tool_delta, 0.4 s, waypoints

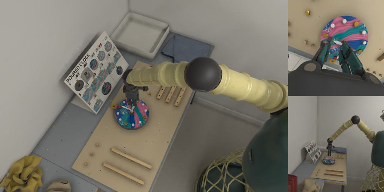R -76 1212 693, 0 100 1, -25 1 -97, 29. Base. Camera 1336, -1 86 51, 100 1 0

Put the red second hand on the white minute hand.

R509396500499501452500 B500500500
